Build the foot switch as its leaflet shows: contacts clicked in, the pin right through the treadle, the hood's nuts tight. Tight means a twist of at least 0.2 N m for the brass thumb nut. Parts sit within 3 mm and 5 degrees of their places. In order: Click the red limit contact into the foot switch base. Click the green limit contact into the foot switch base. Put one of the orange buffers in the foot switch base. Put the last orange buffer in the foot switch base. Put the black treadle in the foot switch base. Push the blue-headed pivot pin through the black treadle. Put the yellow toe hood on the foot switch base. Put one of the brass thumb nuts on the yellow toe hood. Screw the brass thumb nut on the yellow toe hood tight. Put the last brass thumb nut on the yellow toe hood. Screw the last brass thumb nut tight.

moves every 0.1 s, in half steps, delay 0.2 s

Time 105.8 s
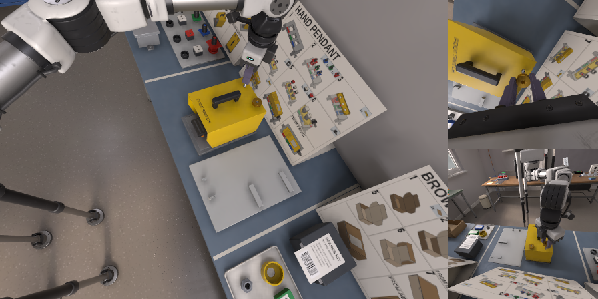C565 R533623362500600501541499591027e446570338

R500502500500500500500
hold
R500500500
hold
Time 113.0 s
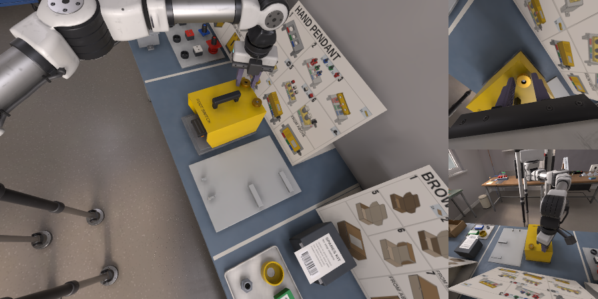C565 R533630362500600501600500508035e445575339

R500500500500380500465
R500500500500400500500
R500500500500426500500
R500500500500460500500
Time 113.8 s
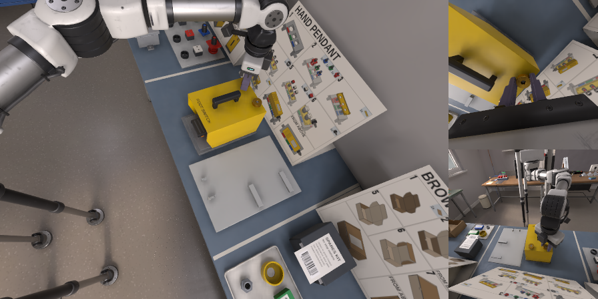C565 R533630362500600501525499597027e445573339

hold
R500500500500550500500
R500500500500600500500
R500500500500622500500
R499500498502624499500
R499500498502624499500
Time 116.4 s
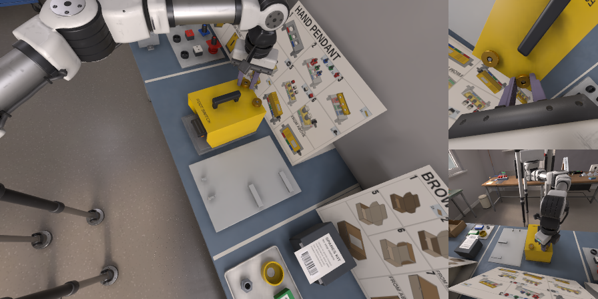C565 R533630361500600500406500534027e446576339

R501500502502572499500
R501500502500540500500
hold
R499500498500502500500
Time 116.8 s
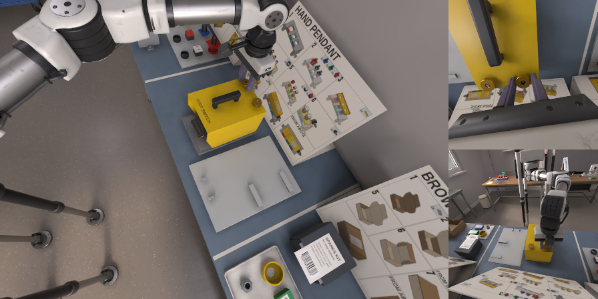C565 R533630362500600501455499589036e446576339

hold
hold
hold
R500500500500450500500
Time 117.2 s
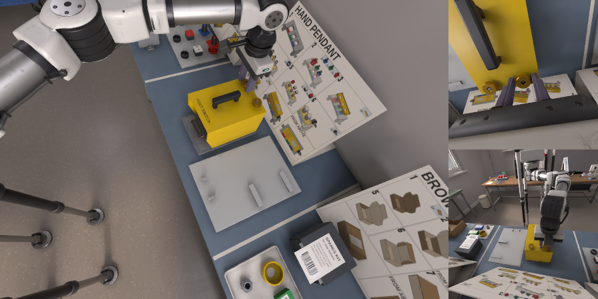C565 R533630362500600501458499591035e446576339

R500500500500400500500
R500500500500378500500
R500500500500376500500
R502500499500376500500
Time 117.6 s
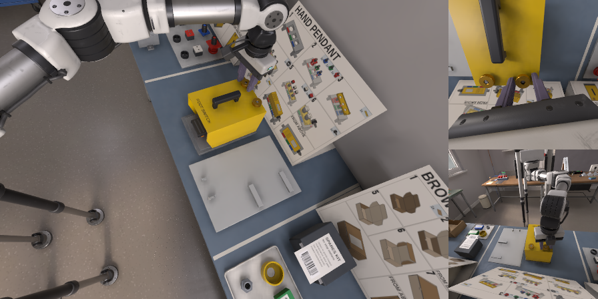C565 R533630362500600501422499563035e445576339

R502500499499376498500e503506501
R500500500499376498500
R498500501498374501500
R500500500498374501500
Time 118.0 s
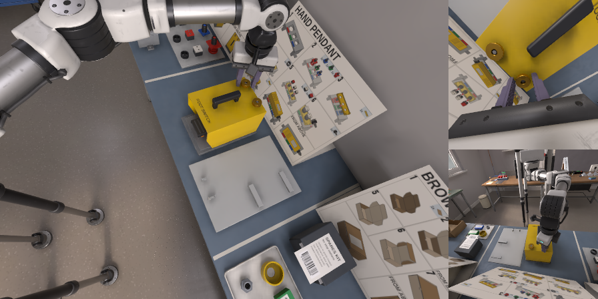C565 R533630362500600501400500491035e446576339

R500500500500376500500
R500500500500376500500
R500500500500376500500
R500500500500376500500
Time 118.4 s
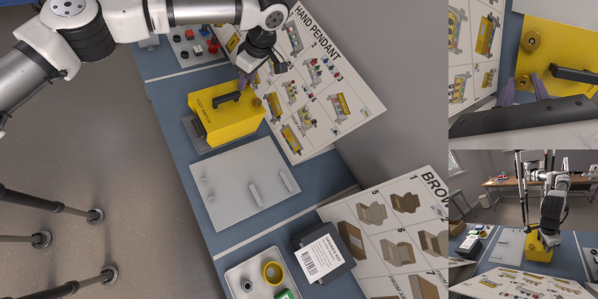C565 R533630362499600501455501411035e446576339

R500500500499376498500
R500500500499374498500
R500500500500374500500
R500500500500376500500
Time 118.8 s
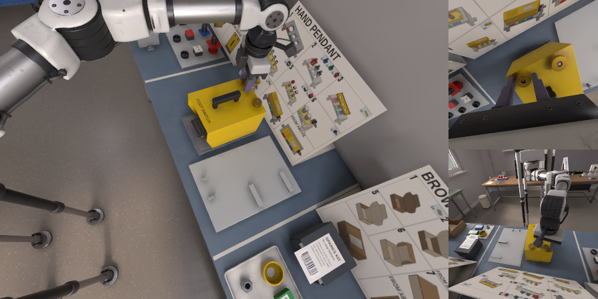C565 R533630362500600501530501405035e446575339

R500500500500376500500e498504501
R500500500498376501500
R500500500498376501500
R500500500500376500500
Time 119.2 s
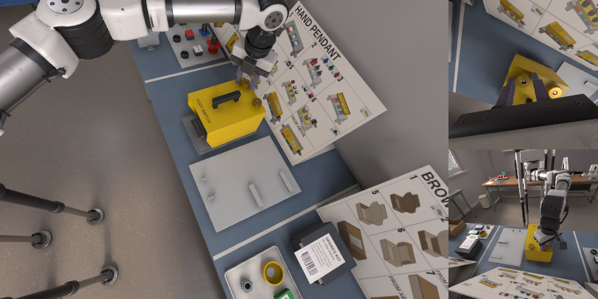C565 R533630362500600501593500464035e445575339

R500500500500374500500
R500500500500374500500
R500500500500380500465
R500500500500400500500
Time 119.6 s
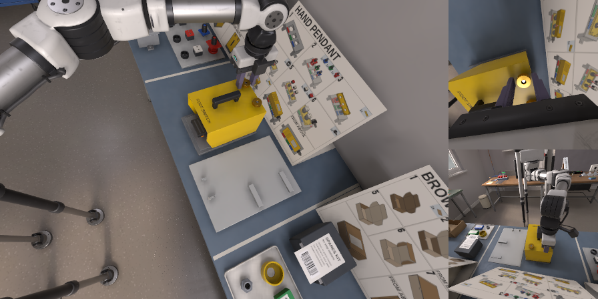C565 R533630362500600501580500560035e445574339

R500500500498426501500
R500500500498460501500
hold
hold
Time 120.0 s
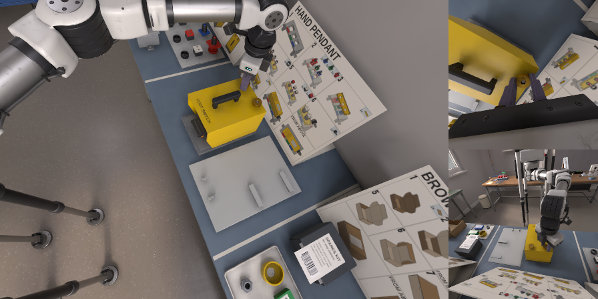C565 R533630362500600501528499596027e446574338

R500500500500500500500
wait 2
R500500500500550500500
R500500500500600500500
R500500500500622500500
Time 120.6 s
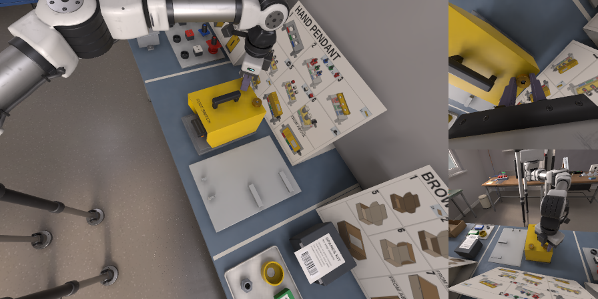C565 R533630362500600501526499597027e446574338

R499500498500624500500
R499500498500624500500
R499500498500626500500
R499500498500626500500
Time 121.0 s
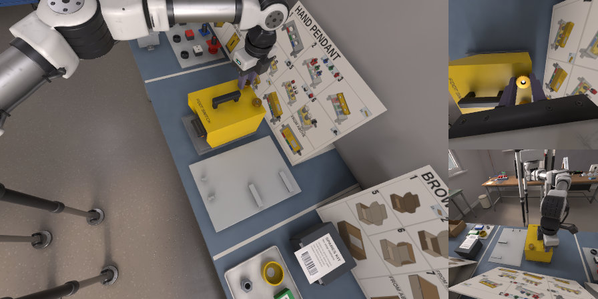C565 R533630362500600501586500551027e446574339

R499500498500624500500
R497500499502624499500
R497500499502626499500
R497500499500626500500
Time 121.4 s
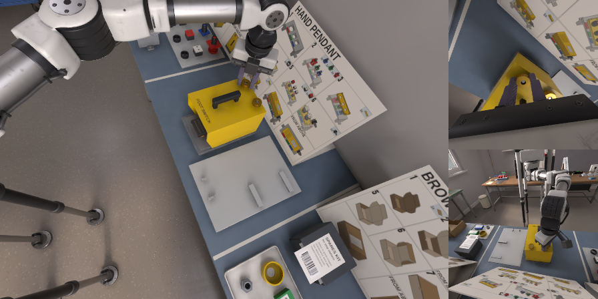C565 R533630362499600500589501455027e446575338

R497500499500624500500
R497500499500624500500
R497500499501624502500
R497500499501626502500
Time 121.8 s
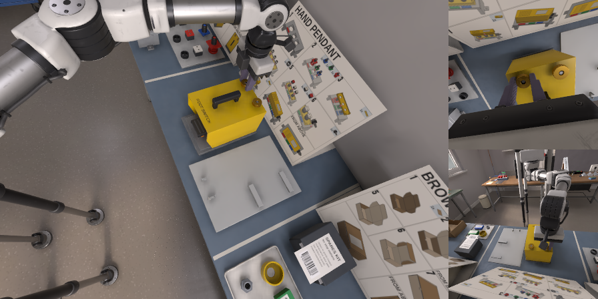C565 R534630362500600501531501405027e445575339

R497500499501626502500
R496500501501624502500
R496500501502624499500
R498500501502624499500
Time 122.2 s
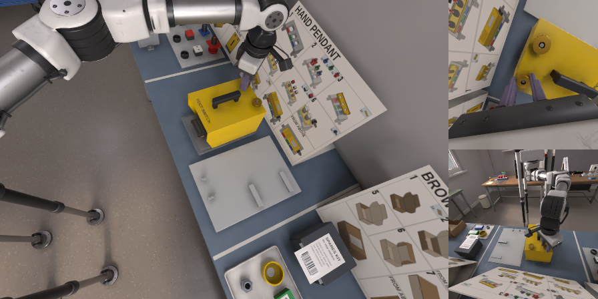C565 R534630362500600500436500423027e446576339

R498500501502624499500
R498500501502624499500
R498500501502626499500
R498500501502626499500
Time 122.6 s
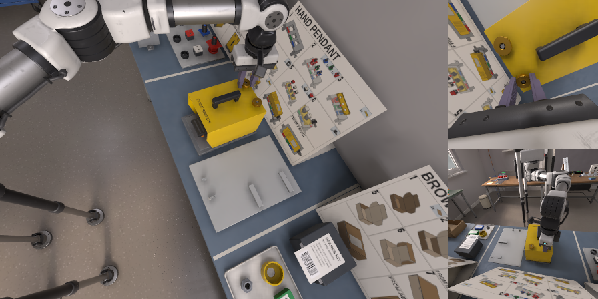C565 R533631361500600500400500501027e446576339

R498500501502620499510
R498500501500600500508
R498500501500574500500
R500500500500540500500
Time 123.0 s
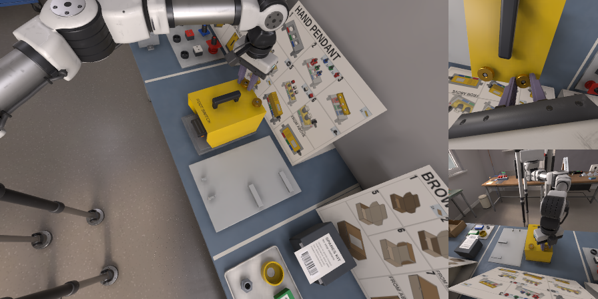C565 R533631362500600501436500577027e445576339

hold
hold
hold
hold
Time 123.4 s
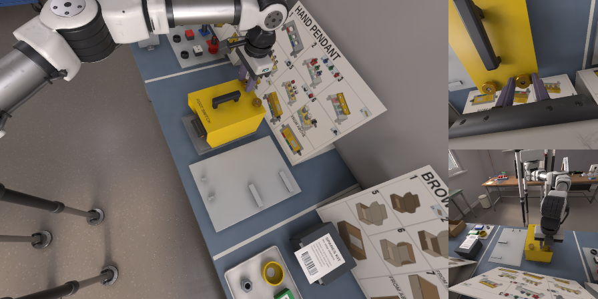C565 R533631362500600500457500590035e446576339

hold
R500500500500452500500
R500500500500402500500
R500500500500378500500
R500500500500376500500
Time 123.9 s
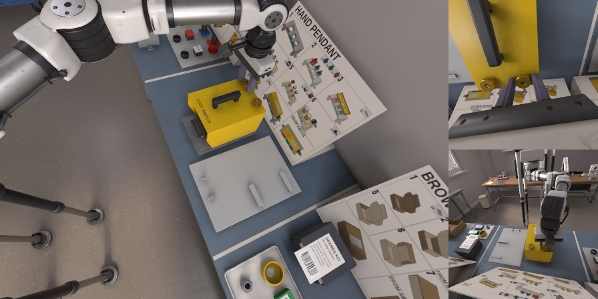C565 R533631362500600500430499572035e445576339

R500500500500374500500
R500500500500374500500
R500500500498376501500e502508499
R502500499497376499500
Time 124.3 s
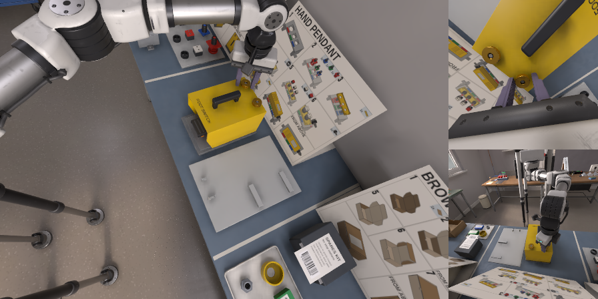C565 R533631362500600501400500501035e445576339

R500500500500376500500
R500500500500376500500
R500500500500374500500
R500500500500374500500
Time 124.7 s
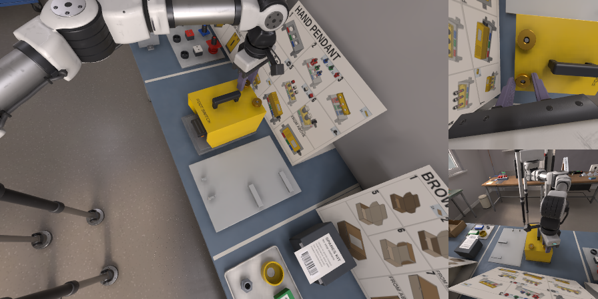C565 R533631362500600501445500417035e446576339

R500500500500376500500
R500500500500376500500
R500500500500376500500
R500500500500376500500
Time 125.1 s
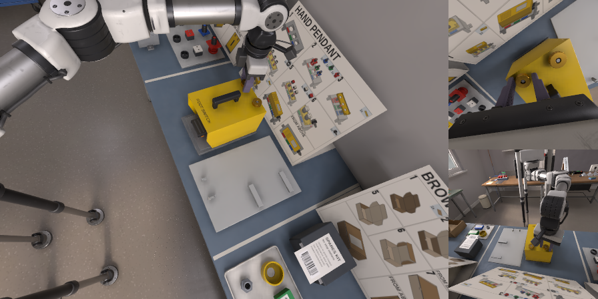C565 R533631362499600501531501405035e446576339

R500500500499376498500
R500500500499374498500
R500500500498374501500
R500500500498376501500
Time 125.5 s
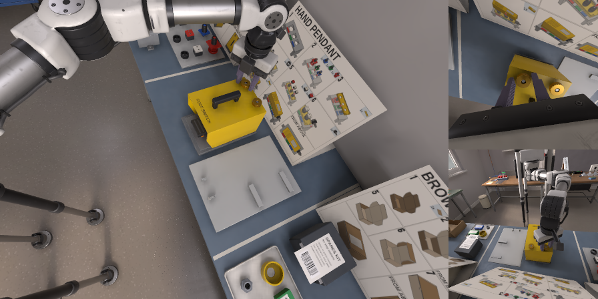C565 R533631362500600501589500454035e445575339

R500500500500376500500
R500500500500376500500
R500500500500376500500
R500500500498380501465e502504499
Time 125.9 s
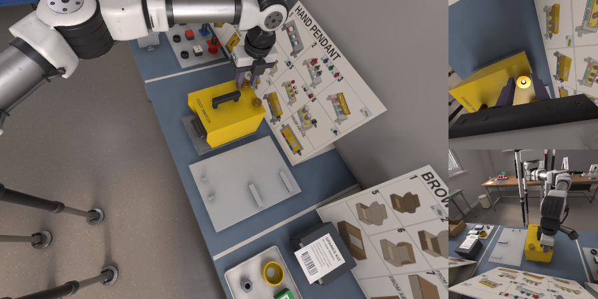C565 R533631362500600501591500540035e445574339

R500500500498400501500
R500500500500426500500
R500498500500460500500
R500498500500486500500
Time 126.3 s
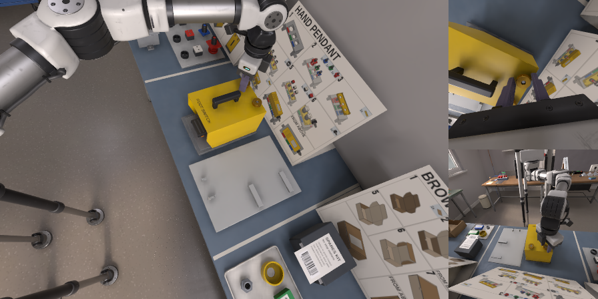C565 R533631362500600501532499595027e445574339

hold
R500498500500500500500
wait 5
R500496500
hold
hold
R500496500500550500500
R500496500500600500500
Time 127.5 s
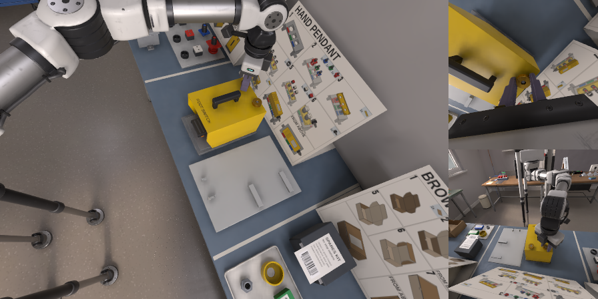C565 R533631362500600501526500597027e445574339

R500496500500622500500
R499496498502624499500
R499496498502624499500
R499496498502624499500
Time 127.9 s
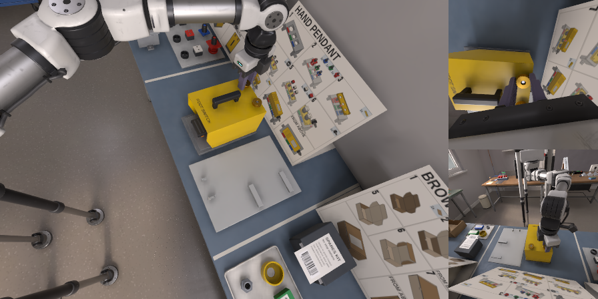C565 R533631362500600500580500560027e446575339

R499496498500626500500
R499496498500626500500
R499496498500624500500
R497496499500624500500
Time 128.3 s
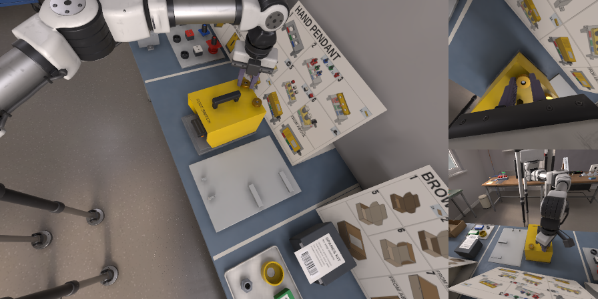C565 R533631362500600501593501464027e446575339

R497496499500626500500
R497496499500626500500
R497496499500624500500
R497496499500624500500
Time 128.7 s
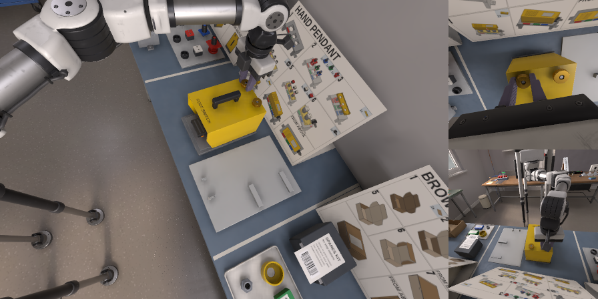C565 R534631362499600501531501405027e446576338

R497496499500624500500
R497496499502626499500
R498496501502626499500
R496498501500624500500
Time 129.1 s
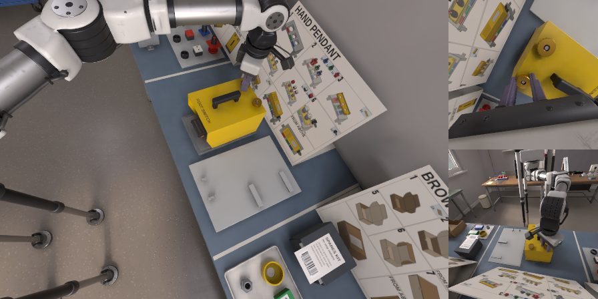C565 R534631362500600501445500416027e446576339

R498498501500624500500
R498498501502624499500
R498498501502624499500
R498498501502624499500
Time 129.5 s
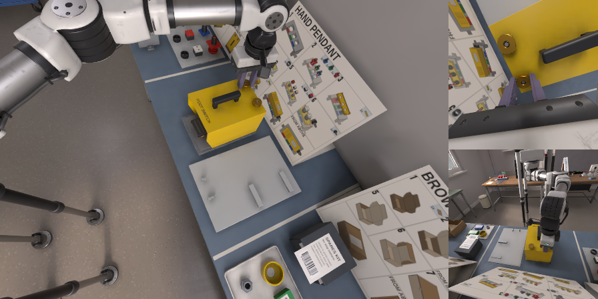C565 R533631361500600500402500479027e446576339

R498498501502626499500
R499498503500622500510
R501498502500600500508
R500496500502572499500
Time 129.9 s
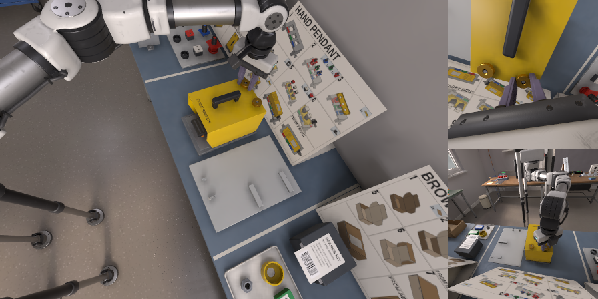C565 R533631361499600500430499571027e446577339

R500496500502540499500
R500500500
hold
hold
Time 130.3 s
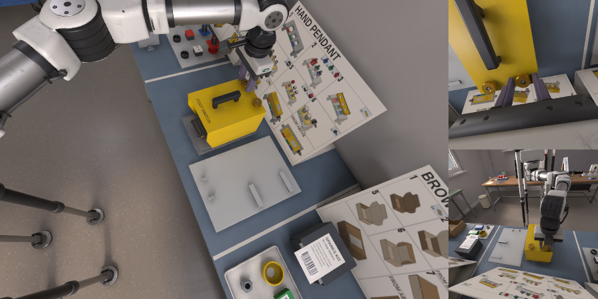C565 R533630362500600501458499591035e446576339

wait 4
R500502500
hold
hold
hold
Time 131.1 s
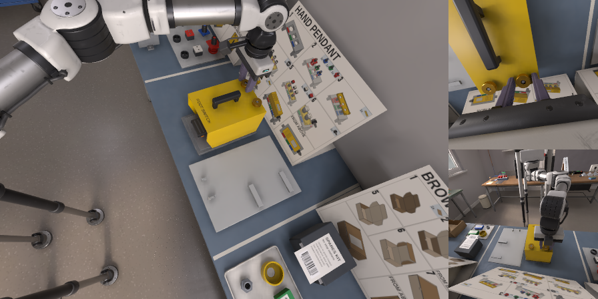C565 R533631362500600501457499590035e446577339

R500500500500454500500
R500500500498406501500
R500500500497382499500
R500500500500380500500
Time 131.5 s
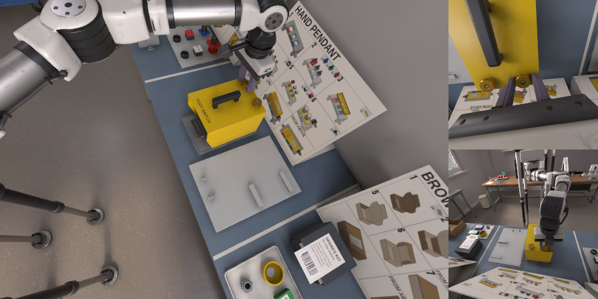C565 R533631362499600501439499579035e446576339

R498500501500378500500
R500500500500380500500
R500500500500380500500
R502500499500380500500e497504499
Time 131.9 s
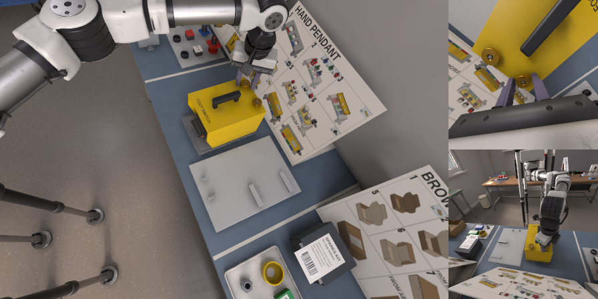C565 R533631362500600501400500505035e446576339

R500500500500380500500
R500500500499380498500
R500498500499380498500
R500500500498380501500
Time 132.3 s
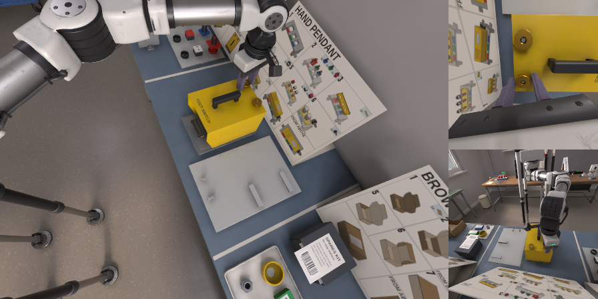C565 R533631362500600501439501421035e446576339

R500500500498380501500
R500500500500380500500
R500500500500380500500
R500500500500380500500
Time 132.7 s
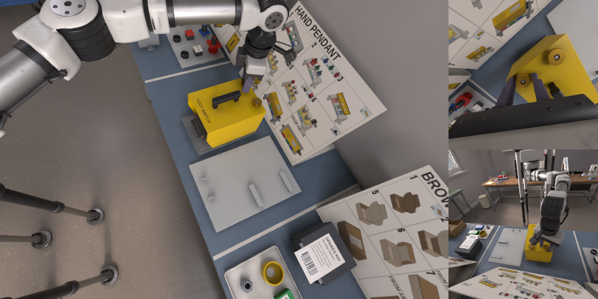C565 R533631362500600500510501400035e446576339

R500500500500380500500
R500500500500380500500e498504501
R500500500500380500500
R500502500500380500500
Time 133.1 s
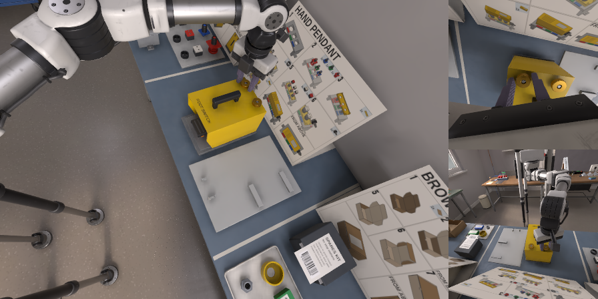C565 R533631362500600501582501442035e446575339

R500500500500380500500
R500500500500378500500
R500500500500378500500
R500500500499386498465
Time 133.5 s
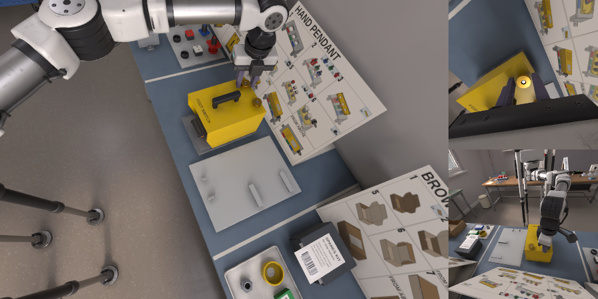C565 R533631362500600501597500524035e446575339

R500500500499416498500
R500500500498450501500
R499500498498478501500
hold
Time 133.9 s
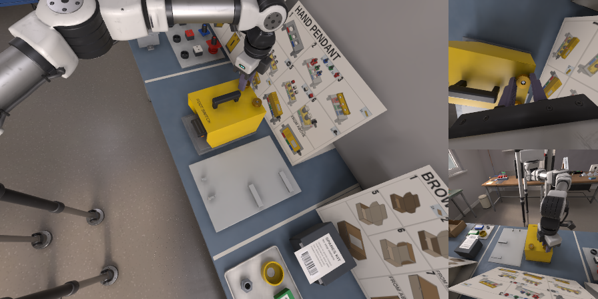C565 R533631362500600501558499581028e445575339

hold
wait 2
R500500500500546500500
R500500500500592500500
R499500498500612500500
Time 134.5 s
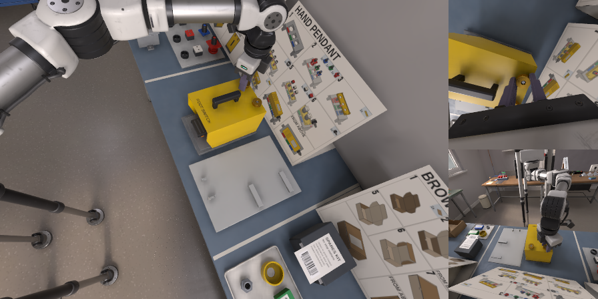C565 R533631362500600501553499585027e445574339

R499500498500612500500
R499500498502614499500
R499500498502616499500
R499500498502616499500
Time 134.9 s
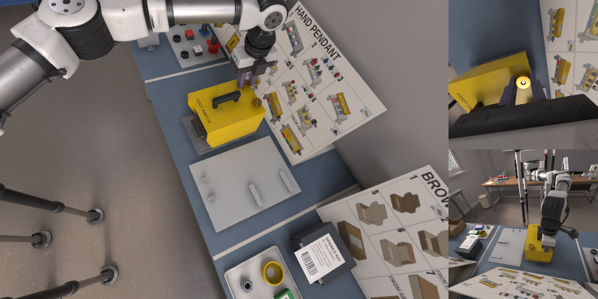C565 R533631362500600500596500529027e446575339

R499500498500614500500
R497500499500614500500
R497500499500614500500
R497500499500614500500
